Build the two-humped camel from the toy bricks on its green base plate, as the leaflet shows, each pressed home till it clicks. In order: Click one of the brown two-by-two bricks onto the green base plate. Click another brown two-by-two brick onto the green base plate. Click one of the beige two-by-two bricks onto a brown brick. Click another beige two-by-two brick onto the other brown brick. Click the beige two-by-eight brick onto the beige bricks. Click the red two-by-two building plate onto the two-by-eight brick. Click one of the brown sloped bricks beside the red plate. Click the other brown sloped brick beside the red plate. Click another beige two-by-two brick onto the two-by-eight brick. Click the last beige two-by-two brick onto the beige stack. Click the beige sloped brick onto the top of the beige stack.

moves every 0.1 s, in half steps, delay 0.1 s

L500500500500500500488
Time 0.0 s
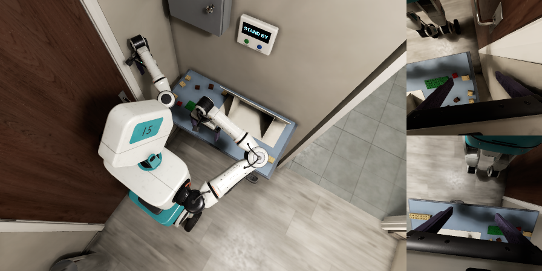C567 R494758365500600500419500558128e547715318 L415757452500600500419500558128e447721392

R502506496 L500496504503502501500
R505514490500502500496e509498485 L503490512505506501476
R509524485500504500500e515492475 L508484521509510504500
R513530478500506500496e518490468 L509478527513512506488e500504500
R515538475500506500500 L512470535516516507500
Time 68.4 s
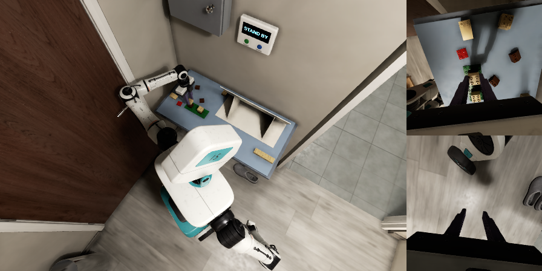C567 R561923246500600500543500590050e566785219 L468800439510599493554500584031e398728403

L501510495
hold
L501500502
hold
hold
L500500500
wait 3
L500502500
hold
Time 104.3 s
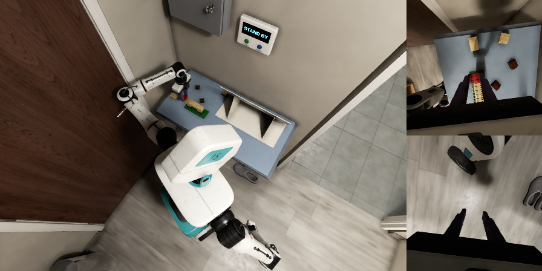C567 R561923246500600500543500590050e566785219 L461790440499600500553500585031e397728402

L539504483499504498500
L533508485
L525510487500502500500
L515514493
L508514498
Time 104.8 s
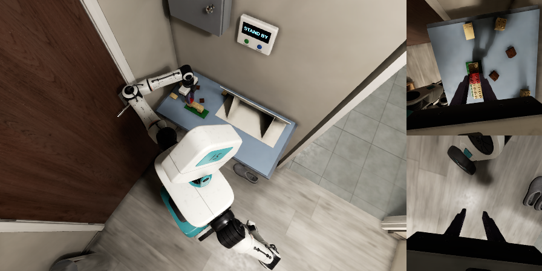C567 R561923246500600500543500590050e566785219 L471792436500600500555500583031e402728406

L502508499
hold
L500500500
hold
hold
hold
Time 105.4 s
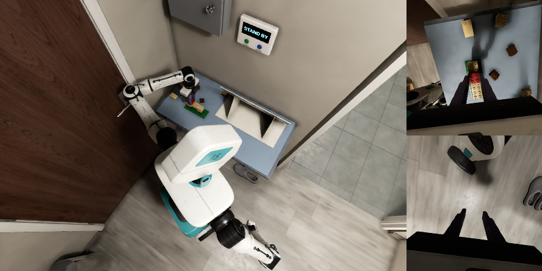C567 R561923246500600500543500590050e566785219 L472794436500600500555500583031e402729407

hold
L500502500
L501504502
L501504502
L500502500
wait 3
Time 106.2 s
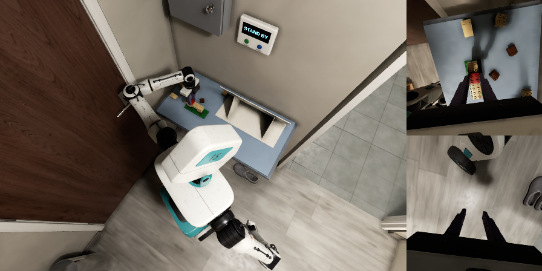C567 R561923246500600500543500590050e566785219 L472794436500600500555500583031e402729407

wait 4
L500502500
L501502502500498500500
L499502503
L498502501
L499504498
hold
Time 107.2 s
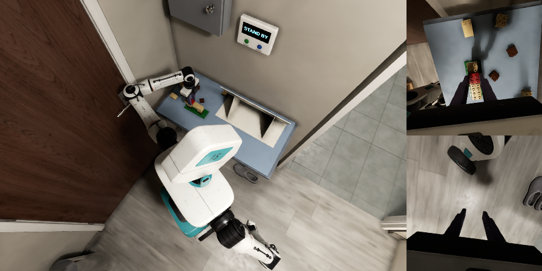C567 R561923246500600500543500590050e566785219 L472795436500600500555500584031e402729407

L500506500
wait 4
L500502500
L500498500
L502498499
hold
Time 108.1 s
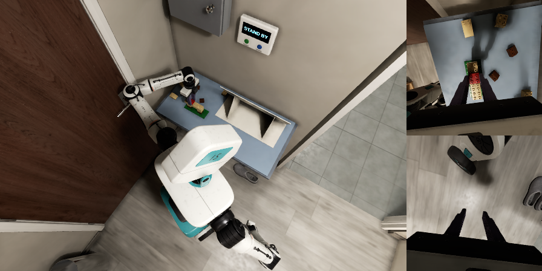C567 R561923246500600500543500590050e566785219 L472795436500600500555500584031e402729407

hold
hold
L500502500
L499504498
L499504498
L499504498
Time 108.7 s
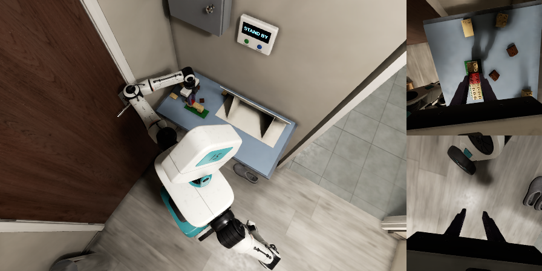C567 R561923246500600500543500590050e566785219 L472795436500600500555500584031e403729407

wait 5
L500508500
L499512498
L499514498
L499516498
L499514498
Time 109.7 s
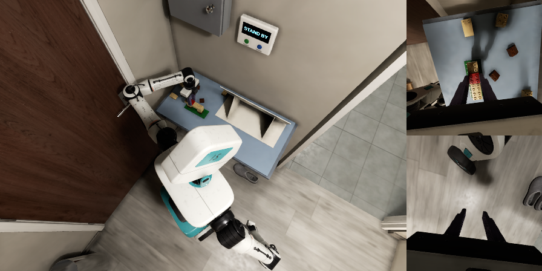C567 R561923245500600500543500590050e566785219 L472796436500600500555500584031e402728407

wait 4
L499508498
L499504498
L500500500
L500498500
L500496500
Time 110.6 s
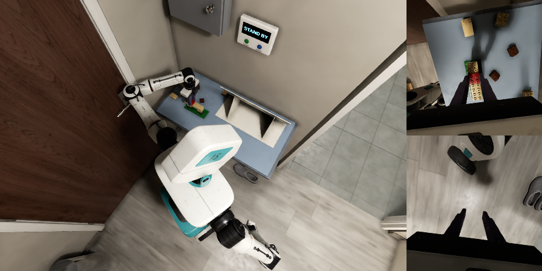C567 R561923246500600500543500590050e566785219 L472796436500600500555500584031e402729407

hold
hold
L500500500
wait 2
L500502500
L500504500
hold
L500502500500500500515
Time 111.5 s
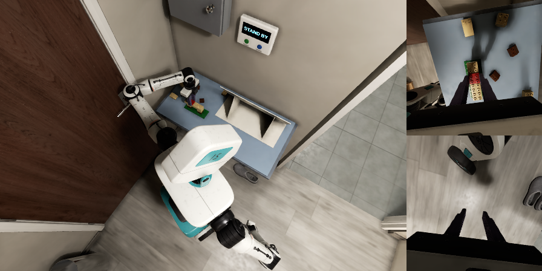C567 R561923246500600500543500590050e566785219 L472796436500600500555500584031e402729407

L500502500500500500513
hold
hold
L500498500
L500492500
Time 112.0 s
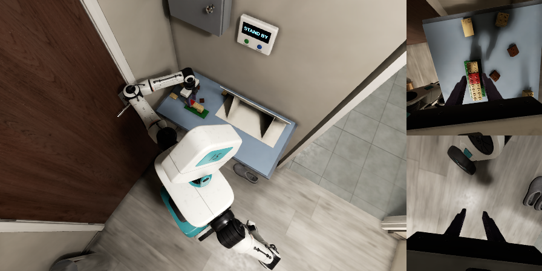C567 R561923246500600500543500590050e566785219 L472796436500600500555500584044e402729407

L500484500
L500474500
L500468500
L500478500
hold
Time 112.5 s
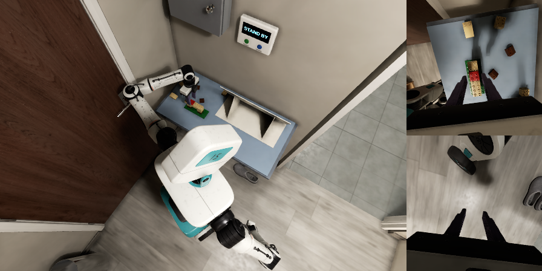C567 R561923246500600500543500590050e566785219 L472790436500600500555500584044e402728407

hold
hold
L504502502500506500500
L510502505500510500500
L512500509500516500500
L513500511500520500500
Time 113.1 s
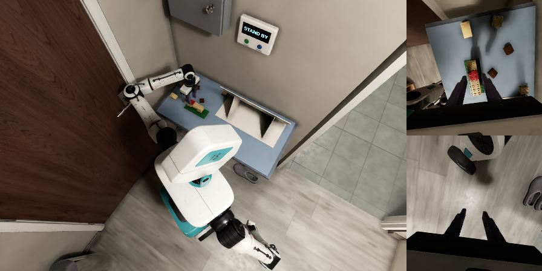C567 R561923246500600500543500590050e566785219 L473790436500600500558500582044e404729407

L517500513500526500500
L519500516500530500500
L522500517500532500500
L524500516500534500505
L523500514502534499500
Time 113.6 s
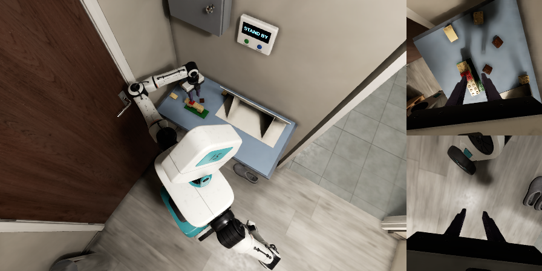C567 R561923246500600500543500590050e566785219 L478790440500600499577501564044e409729411

L521500515502532499500
L521502515500532500500
L521506515500532500500e521498511
L518514515502532499500
L516522514502532499500
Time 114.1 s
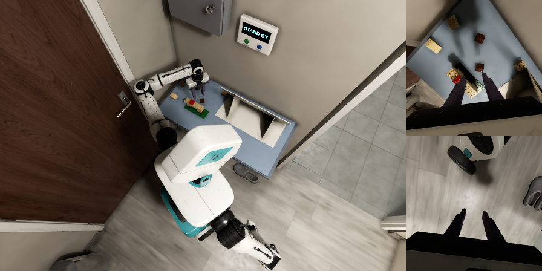C567 R561923246500600500543500590050e566785220 L484790444500600499593501537049e415730414

L513530511500532500500
L512532509500530500503
L509534506500524500500
L505532504502514499500
L503528501502506499500
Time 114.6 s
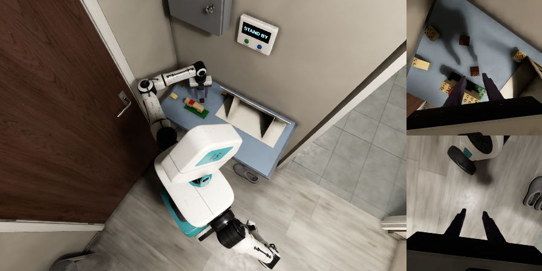C567 R561923246500600500543500590050e566785220 L487798447499600500600501509049e419732416

L502524499500502500503
L502514499500500500503
L503506501500498500503
L500500500500500500497
L500500500500500500500
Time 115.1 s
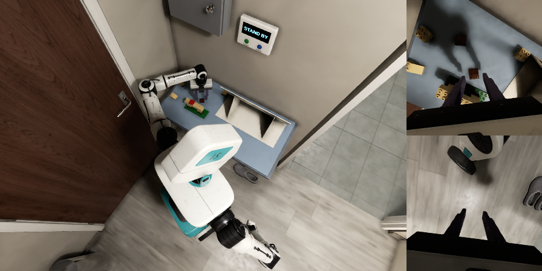C567 R561923246500600500543500590050e566785220 L488803447500600500600500507052e419733416

hold
L500500500
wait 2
L501506502
L501516502500500500503
L501524502
L499528503
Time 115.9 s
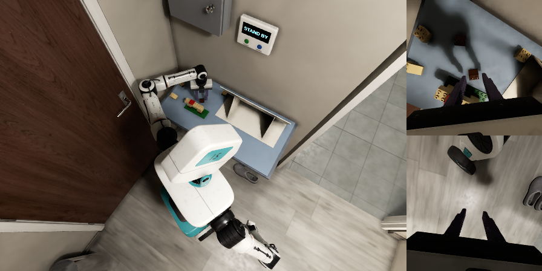C567 R561923246500600500543500590050e566785220 L488805447500600500600500507048e420733416

L499526503
L498520501500500500495
L500510500
hold
L500500500502500499505
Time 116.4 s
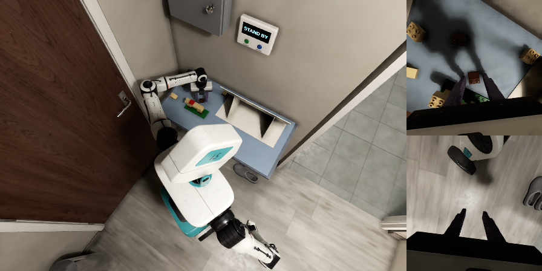C567 R561923246500600500543500590050e566785220 L488811448499600500600501507051e420734417

L500498500502500499490
L500498500500500500460
L500500500500500500463
hold
L500500500
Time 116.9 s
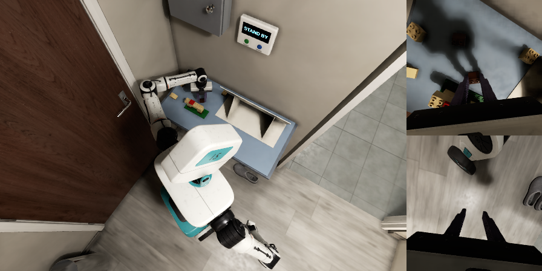C567 R561923246500600500543500590050e566785220 L488811448500600501600500507031e420734416

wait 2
L498490501500496500500
L497480502500492500500
L494472501500486500500
L492466502498482501500
L492460502498480501500
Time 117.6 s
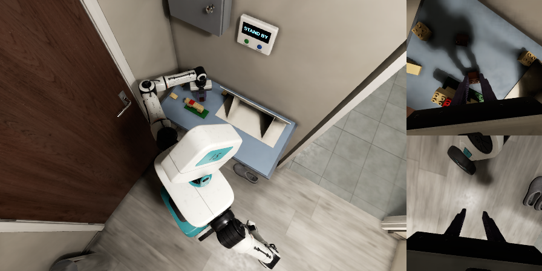C567 R561923246500600500543500590050e566785220 L487807448500600501599500513031e419733416

L490456503500476500500
L487456501500474500500
L484460500500472500500
L480466498500472500500
L476474496498470501500
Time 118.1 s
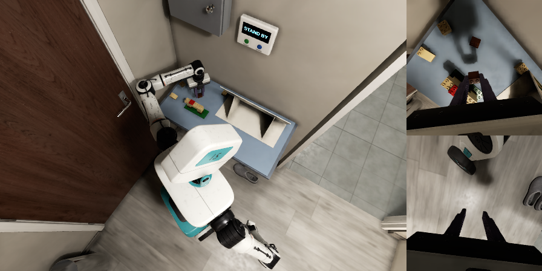C567 R561923246500600500543500590050e566785220 L484796449500600500593500536031e416731415

L471482494498470501500
L467488492500470500500
L465490489500470500500
L467488488498468501500
L468490487498468501500
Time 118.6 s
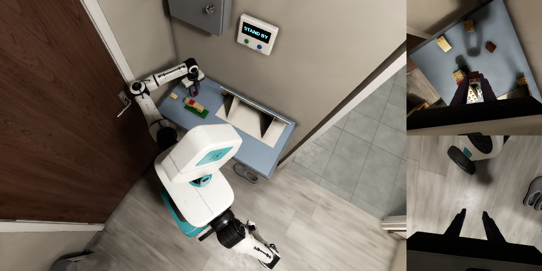C567 R561923246500600500543500590050e566785220 L476790447500600500579500561031e409729411

L470492485500470500500
L471496483500470500500
L472502482498472501500
L477508481498480501500
L485512483500488500500
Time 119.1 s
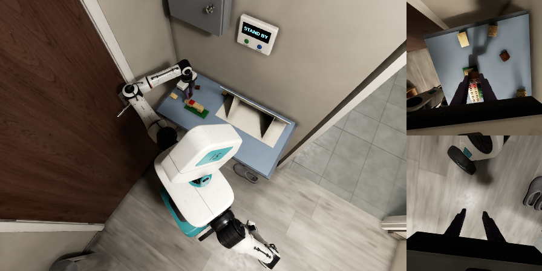C567 R561923246500600500543500590050e566785220 L467789442500600500558500581031e402726406

L493514488500494500500
L496516493
hold
hold
L500500500
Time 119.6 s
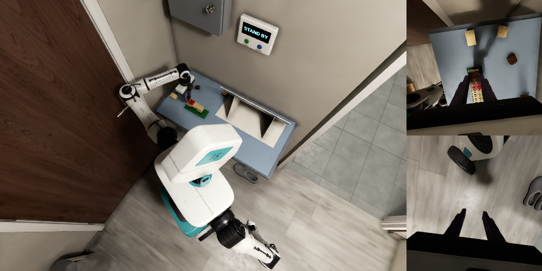C567 R561923246500600500543500590050e566785220 L465792439500600499553501585031e399726404

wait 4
L503502501
L504504502
L504504502
L503504501
hold
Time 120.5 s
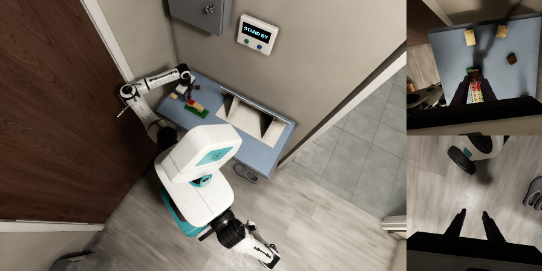C567 R561923246500600500543500590050e566785220 L466793440500600499553501584031e400726404

L500502500
hold
hold
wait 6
L500502500
hold
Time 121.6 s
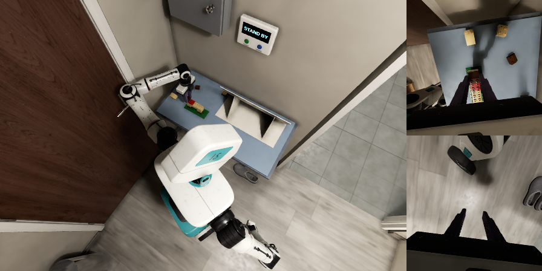C567 R561923246500600500543500590050e566785220 L466793440500600499553501584031e400726404

L497504499
hold
L500504500
L500504500
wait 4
L500502500
L500498500
hold
L502498499
